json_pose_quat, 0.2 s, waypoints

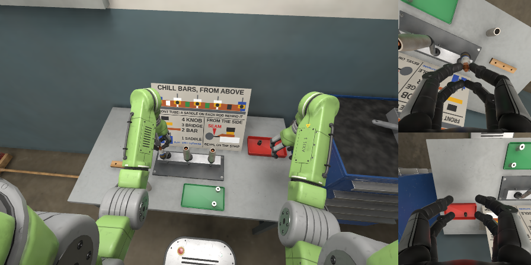R 473 -287 1024, 0 0 -100, -1 100 0, 40, tips 18 -28 147, 18 28 147, -18 28 146, -18 -28 146. L 495 207 982, 0 0 -100, -36 93 0, 9, tips 19 14 146, 18 -11 146, -18 -6 143, -18 6 143. Base. Head 5 55. Camera 105 6 1646, 57 5 -82, 9 -100 0
{"right": {"position": [0.473, -0.287, 1.024], "rotation": [0.002, -0.005, 1.000, 0.000], "gripper": 0.040, "thumb": [0.018, -0.028, 0.147], "index": [0.018, 0.028, 0.147], "middle": [-0.018, 0.028, 0.146], "ring": [-0.018, -0.028, 0.146]}, "left": {"position": [0.495, 0.207, 0.982], "rotation": [0.002, 0.186, -0.983, -0.002], "gripper": 0.009, "thumb": [0.019, 0.014, 0.146], "index": [0.018, -0.011, 0.146], "middle": [-0.018, -0.006, 0.143], "ring": [-0.018, 0.006, 0.143]}, "base": [0.000, 0.000, 0.000], "head": [0.086, 0.959]}

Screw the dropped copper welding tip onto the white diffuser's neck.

{"right": {"position": [0.474, -0.288, 1.025], "rotation": [0.000, 0.000, 1.000, 0.003]}, "left": {"position": [0.495, 0.201, 0.982], "rotation": [-0.002, 0.032, -0.999, 0.001], "gripper": 0.000, "thumb": [0.019, 0.006, 0.142], "index": [0.018, 0.000, 0.140], "middle": [-0.018, 0.001, 0.140], "ring": [-0.018, -0.001, 0.140]}, "head": [0.099, 0.958]}
